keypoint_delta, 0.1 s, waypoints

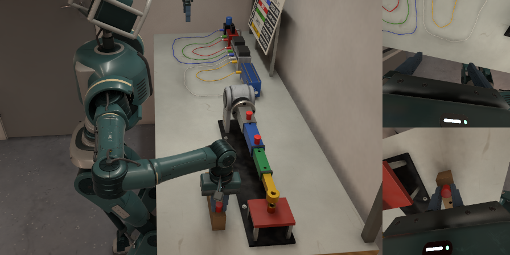R 85 865 799, 0 100 1, -100 0 -8, 22. L -19 598 1719, 0 100 0, 9 0 -100, 110. Base. Camera 943, 0 58 81, 100 0 0

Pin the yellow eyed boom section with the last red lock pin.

R504438503489500497511500499 B500500500
